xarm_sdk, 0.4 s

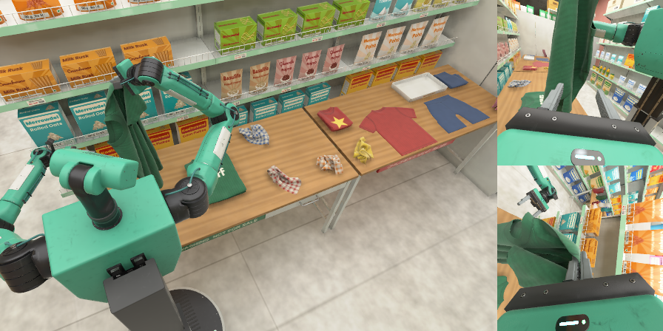R 544 -168 1643, 71 50 -50, 41 28 87, 3. L 600 34 1258, -50 -87 0, -87 50 1, 65. Base. Camera -511 -100 2359, 54 -33 -77, -48 -87 4
right.set_servo_cartesian([544.1, -168.0, 1642.5, 120.0, -0.2, 124.9])
right.set_gripper_position(25)
left.set_servo_cartesian([600.1, 33.9, 1258.3, 81.1, -89.6, -20.9])
left.set_gripper_position(501)
base.move(0.0, 0.0, 0.0)

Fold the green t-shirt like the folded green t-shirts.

right.set_servo_cartesian([544.0, -168.0, 1642.8, 120.0, -0.2, 124.8])
right.set_gripper_position(45)
left.set_servo_cartesian([593.9, 30.6, 1258.2, -16.7, -89.8, 79.0])
left.set_gripper_position(524)
